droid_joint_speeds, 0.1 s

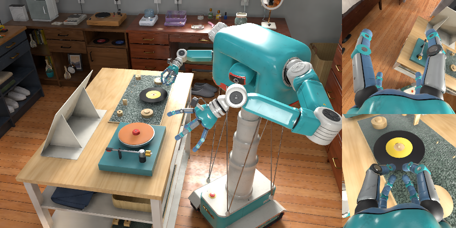R joints -40 25 41 106 100 -62 62, 210 -544 62, 80 29 -53, -11 -79 -60, 24, tips 0 -19 123, 18 0 123, 0 19 123, -18 0 123. L joints 64 69 -42 106 -109 58 -4, 592 259 374, 71 -35 -60, 24 -68 69, 126, tips 0 73 123, 73 0 123, 0 -73 123, -73 0 123. Torso joints 474. Base. Camera 1029 941 1026, -41 -71 -58, -86 52 -3

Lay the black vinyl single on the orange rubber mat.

[0.00, 0.00, 0.00, 0.00, 0.00, 0.00, 0.00, 0.81, 0.000, 0.000, 0.000, 0.000, 0.000, 0.000, 0.000, 0.000, 0.000, 0.000, 0.000, 0.000, 0.00, 0.00, 0.00, 0.00, 0.00, 0.00, 0.00, 0.00, 0.000, 0.000, 0.000, 0.000, 0.000, 0.000, 0.000, 0.000, 0.000, 0.000, 0.000, 0.000, 0.000, 0.000, 0.000, 0.00]
